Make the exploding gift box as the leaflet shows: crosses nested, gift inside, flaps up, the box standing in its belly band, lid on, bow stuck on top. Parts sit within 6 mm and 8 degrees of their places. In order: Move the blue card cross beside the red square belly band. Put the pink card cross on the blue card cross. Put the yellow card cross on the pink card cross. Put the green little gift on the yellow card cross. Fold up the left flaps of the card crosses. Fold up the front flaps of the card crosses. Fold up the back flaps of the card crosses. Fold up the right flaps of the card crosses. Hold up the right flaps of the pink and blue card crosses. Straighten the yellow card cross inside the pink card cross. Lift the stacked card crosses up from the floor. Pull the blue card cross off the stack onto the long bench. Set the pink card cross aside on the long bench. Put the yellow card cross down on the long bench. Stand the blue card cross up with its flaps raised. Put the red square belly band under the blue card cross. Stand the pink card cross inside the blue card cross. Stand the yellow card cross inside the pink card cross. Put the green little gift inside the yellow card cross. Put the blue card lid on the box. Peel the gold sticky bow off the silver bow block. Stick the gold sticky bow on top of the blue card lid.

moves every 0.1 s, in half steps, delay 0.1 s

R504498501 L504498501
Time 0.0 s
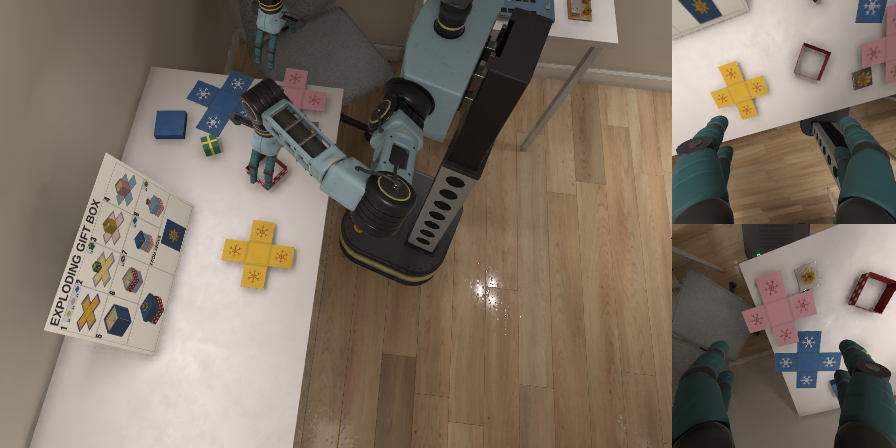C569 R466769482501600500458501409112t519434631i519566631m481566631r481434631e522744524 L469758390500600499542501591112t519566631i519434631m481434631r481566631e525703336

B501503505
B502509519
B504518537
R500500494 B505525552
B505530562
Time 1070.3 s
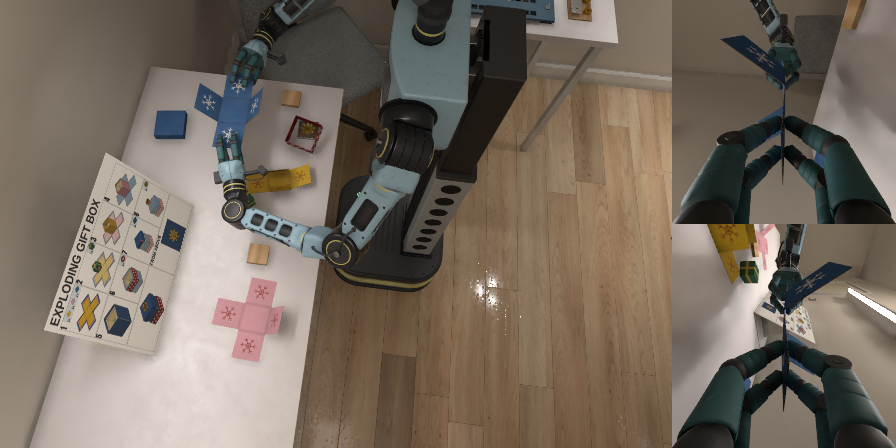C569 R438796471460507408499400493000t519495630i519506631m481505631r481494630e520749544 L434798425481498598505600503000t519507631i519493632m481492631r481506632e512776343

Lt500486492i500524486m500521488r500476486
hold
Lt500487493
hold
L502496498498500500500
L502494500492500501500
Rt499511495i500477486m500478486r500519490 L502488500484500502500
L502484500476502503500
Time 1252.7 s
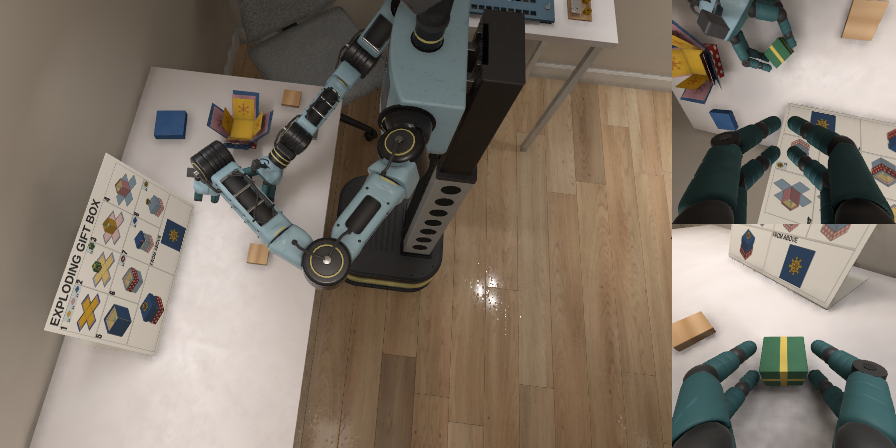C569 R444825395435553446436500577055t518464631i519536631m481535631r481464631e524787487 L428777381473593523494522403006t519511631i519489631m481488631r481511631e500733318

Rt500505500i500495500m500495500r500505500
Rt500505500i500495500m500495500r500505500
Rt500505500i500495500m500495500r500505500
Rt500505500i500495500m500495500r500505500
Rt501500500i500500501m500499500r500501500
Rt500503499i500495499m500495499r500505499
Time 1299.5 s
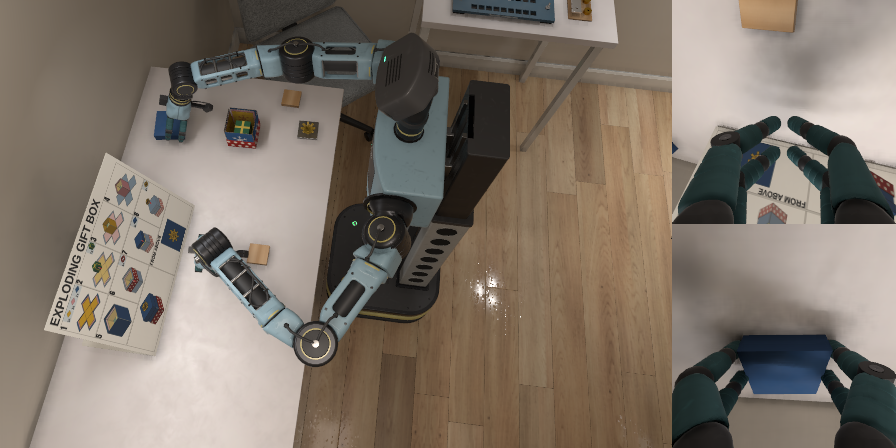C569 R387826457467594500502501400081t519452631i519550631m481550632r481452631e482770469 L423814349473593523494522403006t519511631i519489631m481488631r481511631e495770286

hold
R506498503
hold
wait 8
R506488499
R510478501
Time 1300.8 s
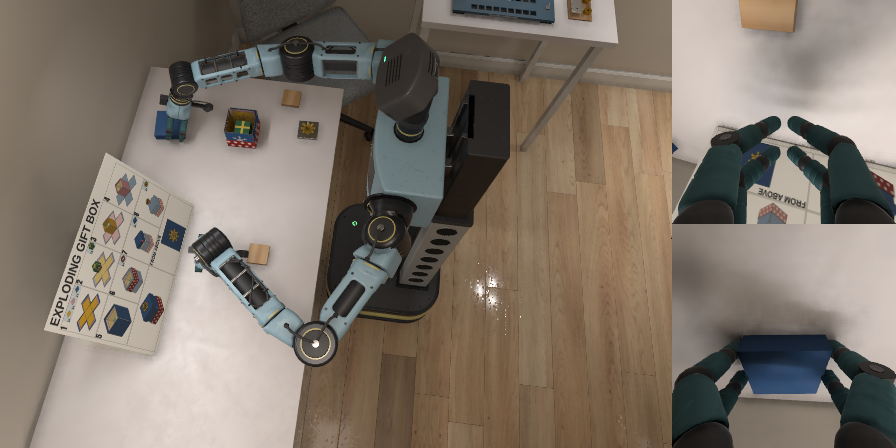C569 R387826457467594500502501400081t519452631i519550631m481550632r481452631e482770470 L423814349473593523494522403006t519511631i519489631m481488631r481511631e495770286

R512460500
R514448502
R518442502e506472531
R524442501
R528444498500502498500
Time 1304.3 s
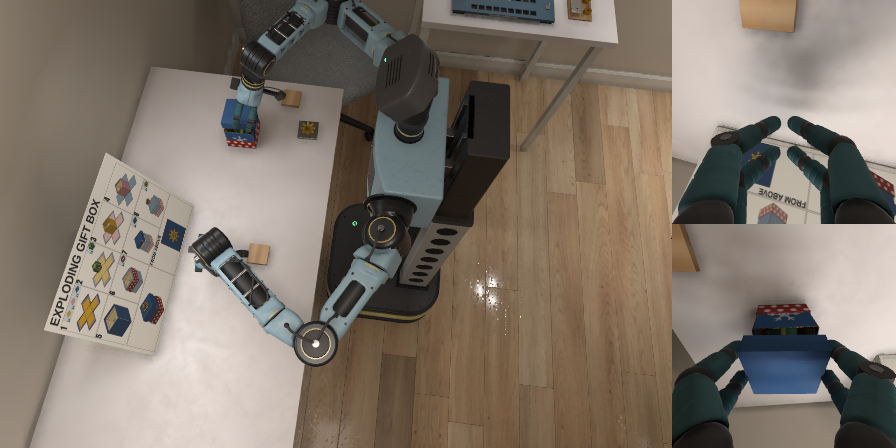C569 R442802451473596497489494401081t519452631i519549631m481549632r481452631e505762512 L423814349473593523493522403006t519511631i519489631m481488631r481511631e494770286

hold
R500500500
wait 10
R500500502
R498502502
hold
R498502502
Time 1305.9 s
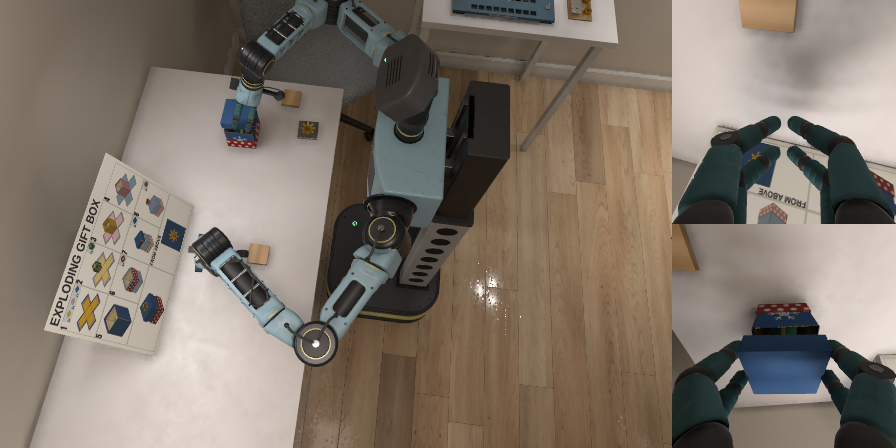C569 R442803451473596497489494401081t519452631i519549631m481549632r481452631e505762511 L423814349473593523494522403006t519511631i519489631m481488631r481511631e494770286

R500502500
R500504500
R500504500
R500504500
R500504502
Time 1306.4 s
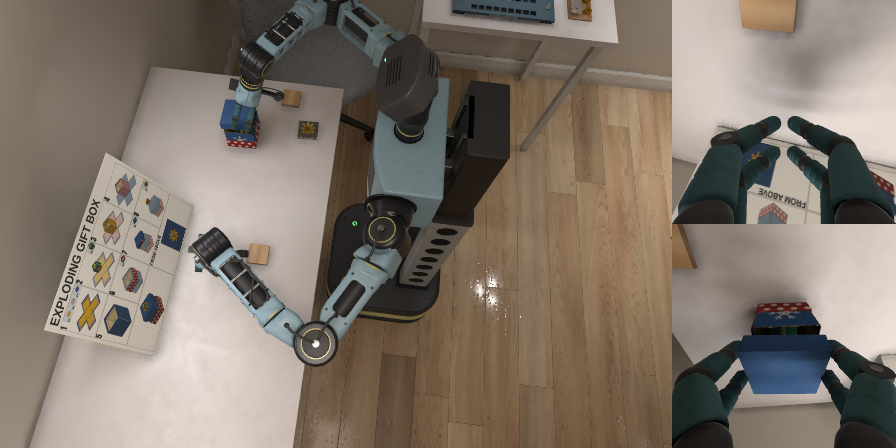C569 R441804451473596497489494401081t519452631i519549631m481549632r481452631e504762511 L423814349473593523494522403006t519511631i519489631m481488631r481511631e494770286

R500504502
R500504502
hold
R500504500
hold
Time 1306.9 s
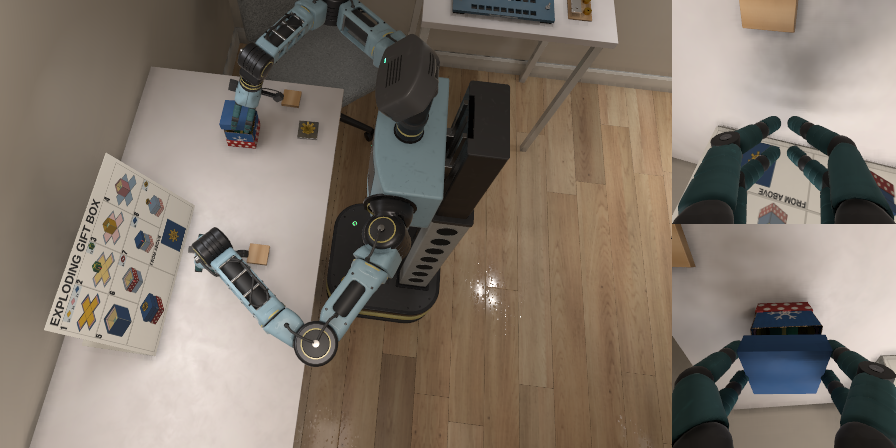C569 R441804451473596497489494401081t519452631i519549631m481549632r481452631e504763511 L423814349473593523494522403006t519511631i519489631m481488631r481511631e494770286

R502504500
R502504500
R502504500
R502504500
R504504499
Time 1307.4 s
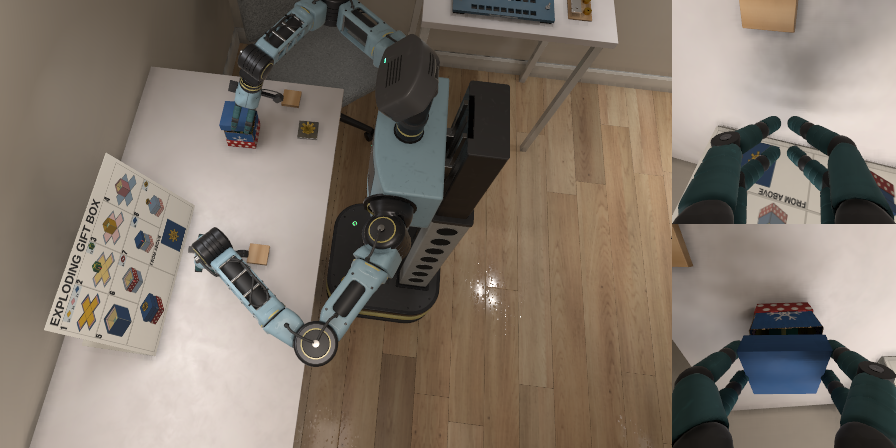C569 R441805451473596497489494401081t519452631i519549631m481549632r481452631e504763511 L423814349473593523494522403006t519511631i519489631m481488631r481511631e494770286

hold
R504502499
R502502500
R504502499
hold
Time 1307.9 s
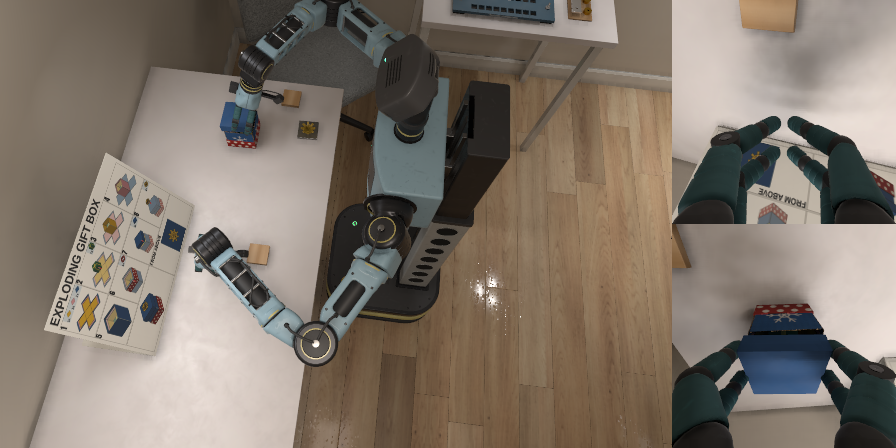C569 R441806451473596497489494401081t519452631i519549631m481549632r481452631e504764511 L423814349473593523494522403006t519511631i519489631m481488631r481511631e494770286

R506498497
hold
R505498495
hold
R503500495
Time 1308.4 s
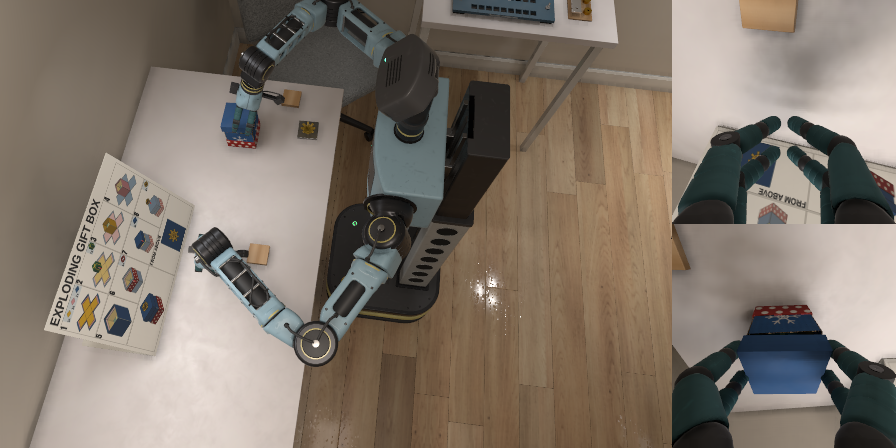C569 R442806451473596497489494401081t519452631i519549631m481549632r481452631e504764511 L423814349473593523494522403006t519511631i519489631m481488631r481511631e494770286

R504500497
hold
R504500499
hold
hold
hold
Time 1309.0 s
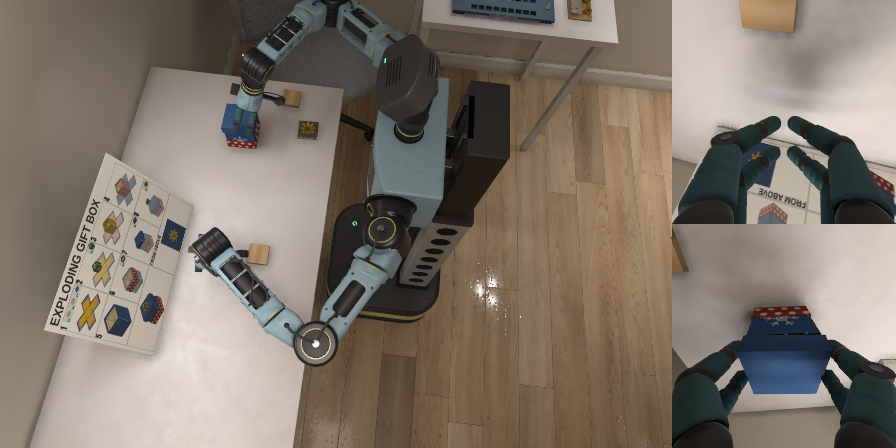C569 R442807450473596497489494401081t519452631i519549631m481549632r481452631e504764511 L423814349473593523494522403006t519511631i519489631m481488631r481511631e494770286

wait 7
R502500500502500502500
R502500500503500504500
R504500499505500503500
R504502499505500503500
R504502499505500503500
R504504499
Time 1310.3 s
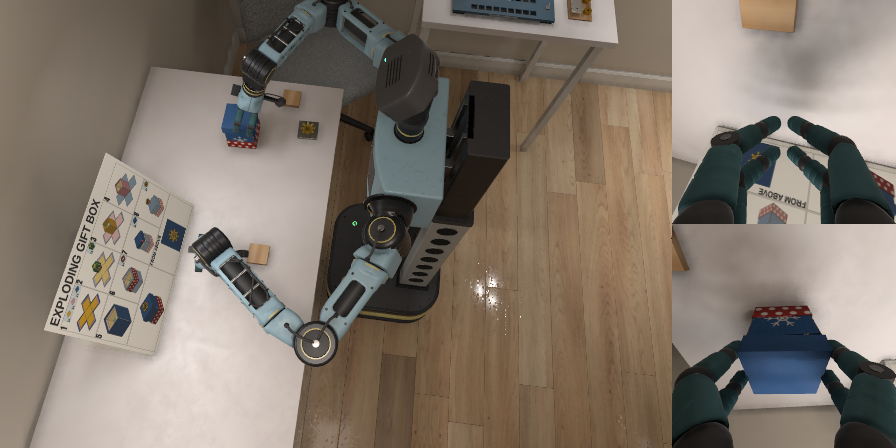C569 R442807450471596499489496401081t519452631i519549631m481549632r481452631e504764511 L423814349473593523494522403006t519511631i519489631m481488631r481511631e494770286

R504502499503500504500
R504502499503500504500
R502502500505500503500
R502502500505500503500
R504502499
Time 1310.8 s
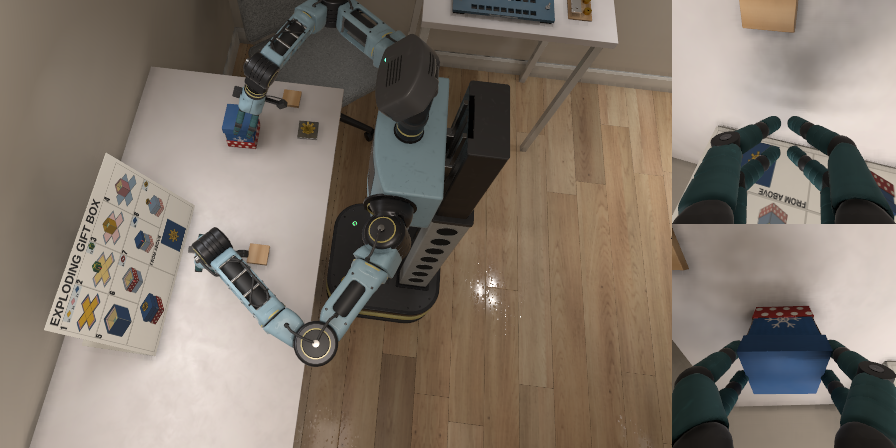C569 R442808450469595502489498401081t519452631i519549631m481549632r481452631e504764511 L423814349473593523494522403006t519511631i519489631m481488631r481511631e494770286

R504502499503500504500
R504502499503500504500
R504502499
R502502500
R502502500
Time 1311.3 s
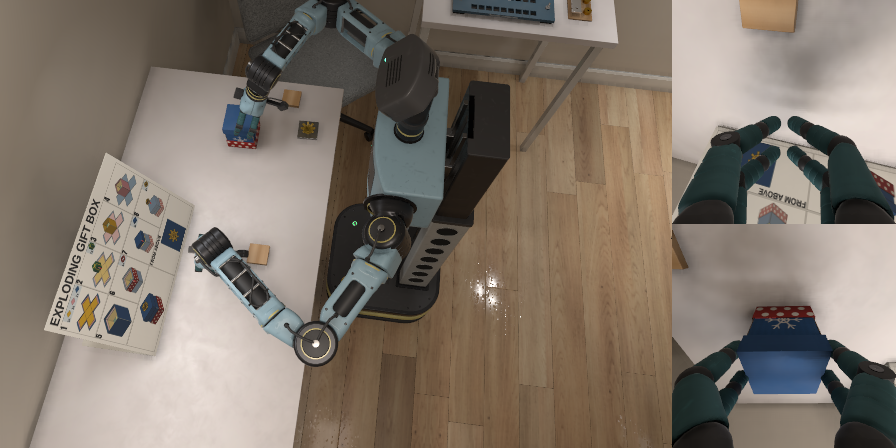C569 R443808449467594504489500401081t519452631i519549631m481549632r481452631e504764511 L423814349473593523494522403006t519511631i519489631m481488631r481511631e494770286

R502504502
R500504502
hold
R500502500
hold
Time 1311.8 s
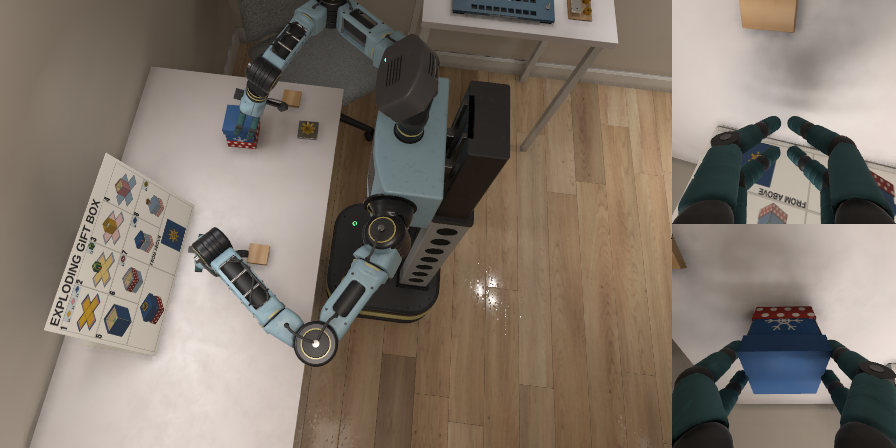C569 R442809450467594504489500401081t519452631i519549631m481549632r481452631e504764511 L423814349473593523494522403006t519511631i519489631m481488631r481511631e494770286

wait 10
R502502502
hold
R502504500
R502504500
R502504500
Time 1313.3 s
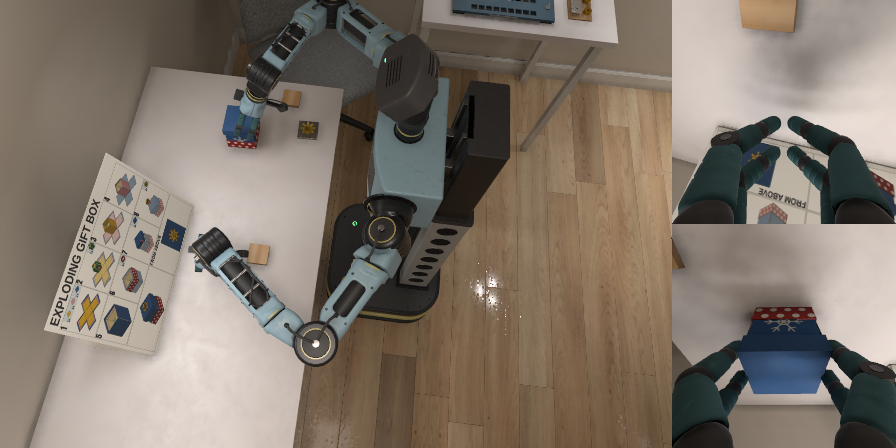C569 R442810449467594504489500401081t519452631i519549631m481549632r481452631e504765510 L423814349473593523494522403006t519511631i519489631m481488631r481511631e494770286

R502504502
R504504501
R502504502
R502504500
R502504500
